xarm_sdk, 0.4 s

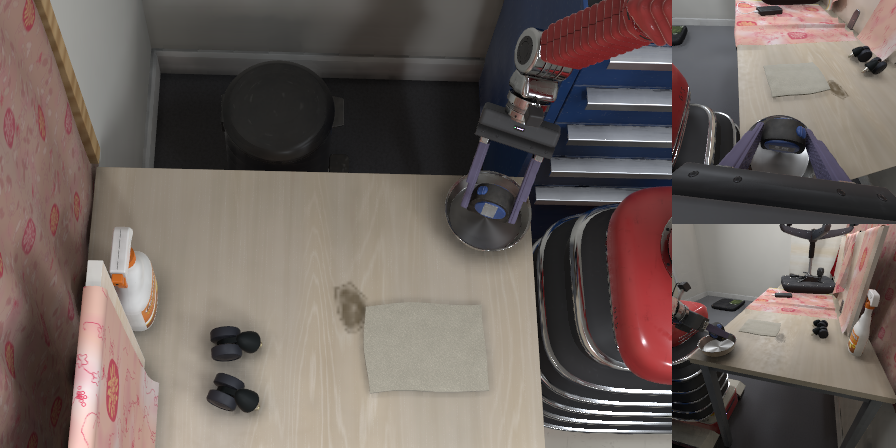R 389 -75 82, 23 67 -71, 94 -33 0, 72. Camera 723 661 1800, -4 -38 -93, -100 -1 5
arm.set_servo_cartesian([388.6, -74.7, 82.2, 179.9, -45.0, 70.9])
arm.set_gripper_position(475)

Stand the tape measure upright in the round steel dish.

arm.set_servo_cartesian([388.4, -75.9, 71.5, 179.9, -45.0, 70.9])
arm.set_gripper_position(411)
